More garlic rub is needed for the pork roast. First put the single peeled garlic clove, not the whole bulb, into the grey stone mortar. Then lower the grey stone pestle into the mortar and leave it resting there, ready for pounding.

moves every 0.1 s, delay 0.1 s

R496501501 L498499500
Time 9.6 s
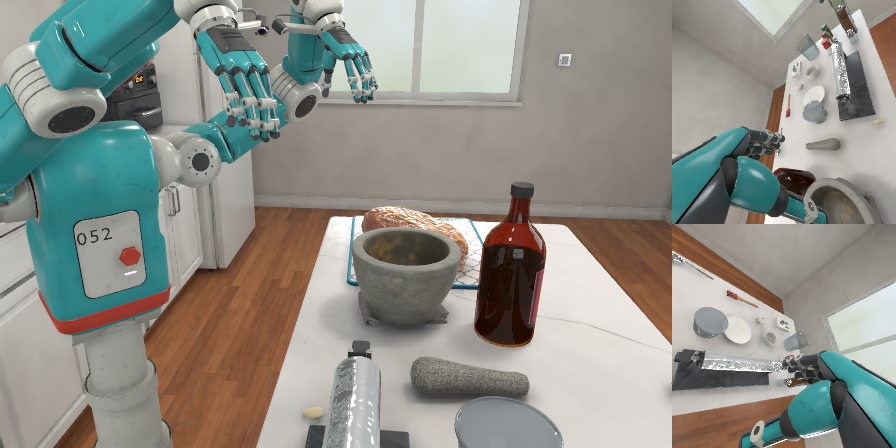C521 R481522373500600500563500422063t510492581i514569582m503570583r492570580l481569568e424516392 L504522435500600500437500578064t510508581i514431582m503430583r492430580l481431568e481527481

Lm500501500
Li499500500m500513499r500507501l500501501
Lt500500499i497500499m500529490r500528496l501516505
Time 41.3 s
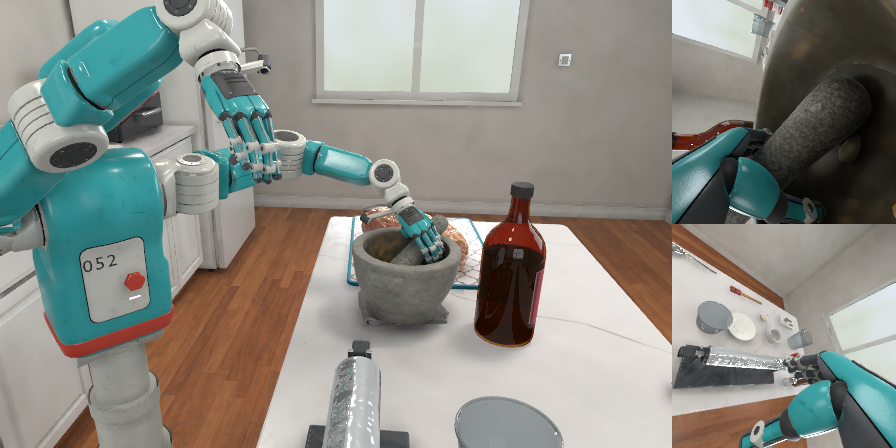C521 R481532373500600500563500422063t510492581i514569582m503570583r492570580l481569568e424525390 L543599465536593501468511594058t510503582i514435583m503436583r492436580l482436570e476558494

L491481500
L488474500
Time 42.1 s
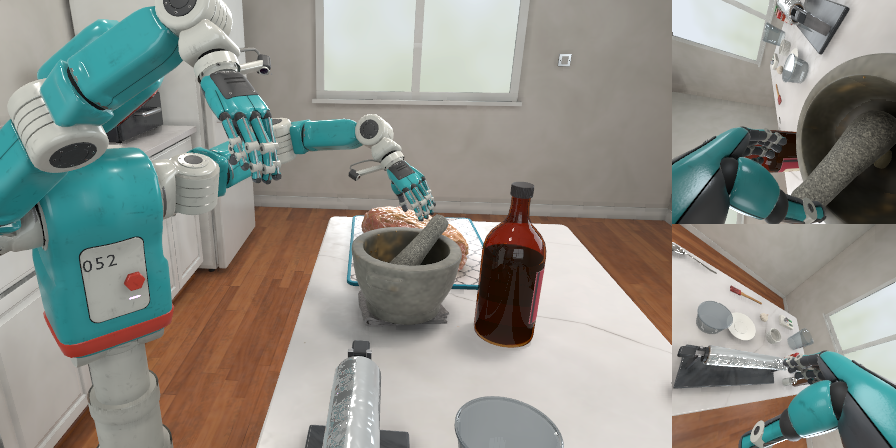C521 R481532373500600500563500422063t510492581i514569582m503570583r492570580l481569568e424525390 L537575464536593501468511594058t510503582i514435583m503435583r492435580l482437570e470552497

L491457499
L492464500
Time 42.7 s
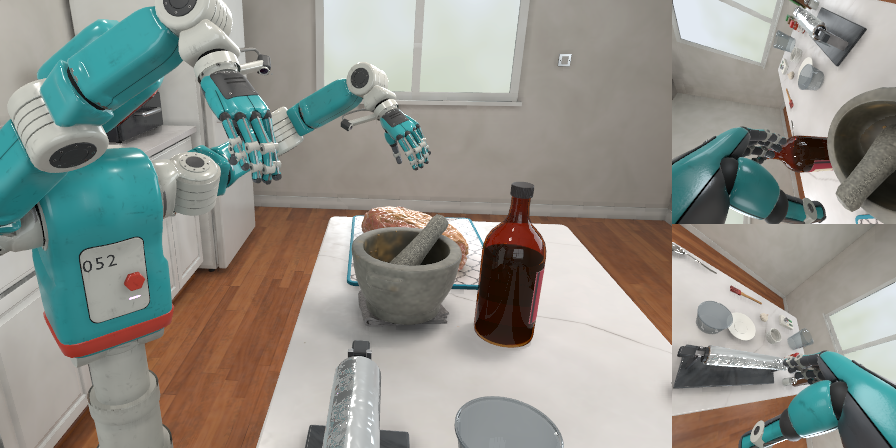C521 R481532373500600500563500422063t510492581i514569582m503570583r492570580l481569568e424525390 L533554464536593501468511594058t510503582i514435583m503435583r492435580l482437570e473547494

hold
hold
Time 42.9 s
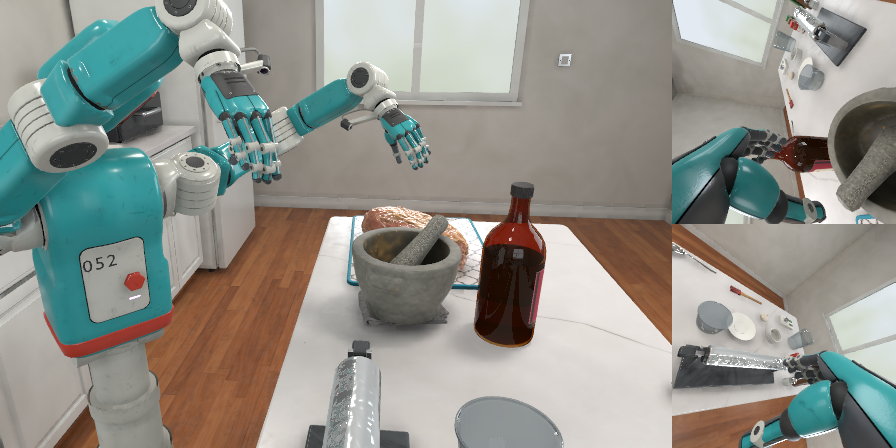C521 R481532373500600500563500422063t510492581i514569582m503570583r492570580l481569568e424525390 L533554464536593501468511594058t510503582i514435583m503435583r492435580l482437570e473547494

hold
hold
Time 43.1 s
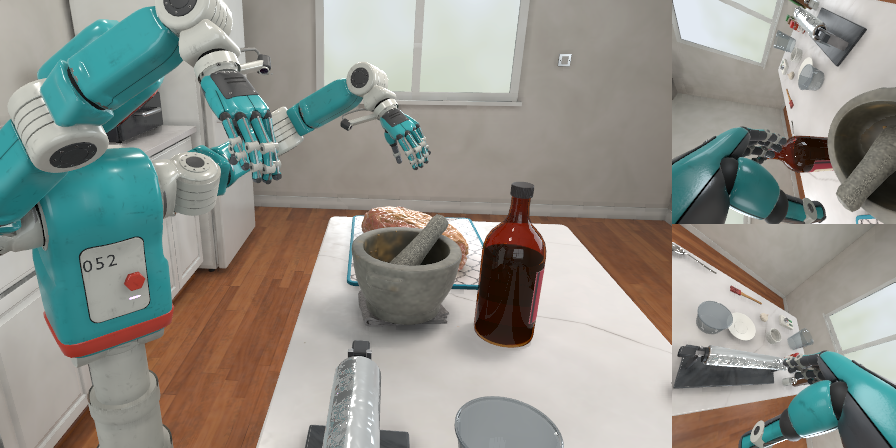C521 R481532373500600500563500422063t510492581i514569582m503570583r492570580l481569568e424525390 L533554464536593501468511594058t510503582i514435583m503435583r492435580l482437570e473547494

hold
hold
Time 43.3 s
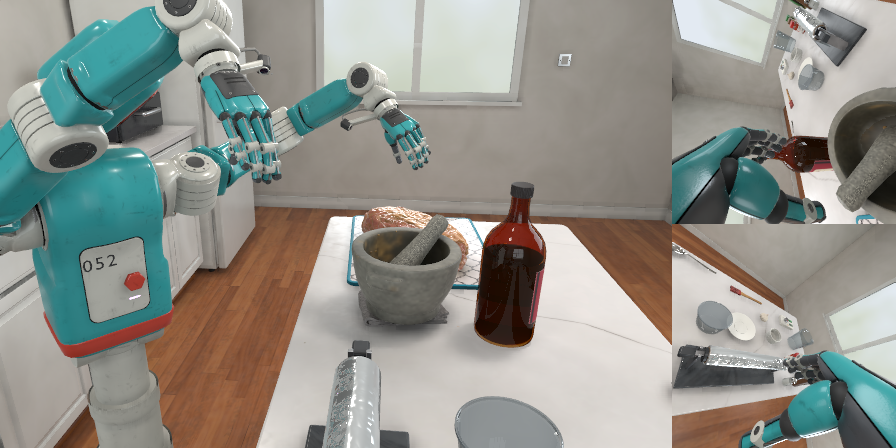C521 R481532373500600500563500422063t510492581i514569582m503570583r492570580l481569568e424525390 L533554464536593501468511594058t510503582i514435583m503435583r492435580l482437570e473547495

hold
hold
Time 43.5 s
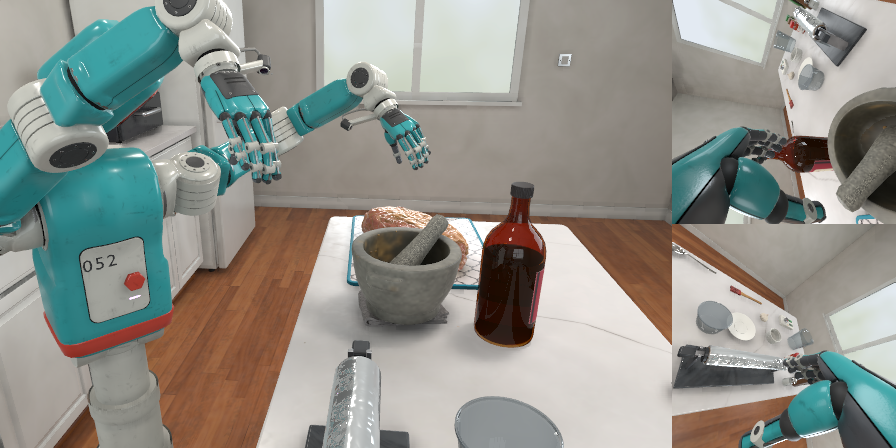C521 R481532373500600500563500422063t510492581i514569582m503570583r492570580l481569568e424525390 L533554464536593501468511594058t510503582i514435583m503435583r492435580l482437570e473547495

done
